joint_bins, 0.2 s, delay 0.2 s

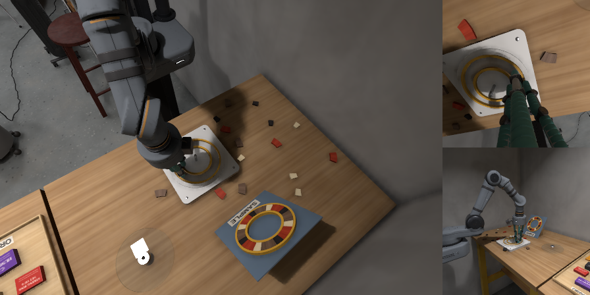R joints 21 -5 20 119 -5 50 -59, 510 -108 48, 1 10 -100, 42 -90 -9, 26. Torso joints 720. Base. Camera 785 -159 681, -37 28 -89, 57 82 2

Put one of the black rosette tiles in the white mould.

128 128 130 129 129 125 128 43 128 128 128 128
